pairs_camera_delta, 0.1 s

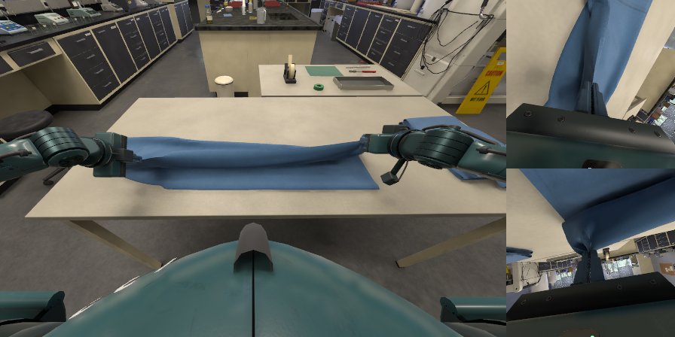R 345 -85 514, -1 -23 97, -100 1 -1, 3. L -366 -27 529, -1 6 100, 0 -100 6, 2. Base. Head 0 48. Camera 450, 0 -67 -74

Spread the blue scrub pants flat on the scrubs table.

R: position x=+1 y=+12 z=-3 rotation rx=+1.5 ry=+0.0 rz=+0.0 grip=-1 | L: position x=-1 y=+5 z=-1 rotation rx=+1.5 ry=+0.0 rz=+0.0 grip=-2 | base forward=+0 left=+0 turn_left=+0.0
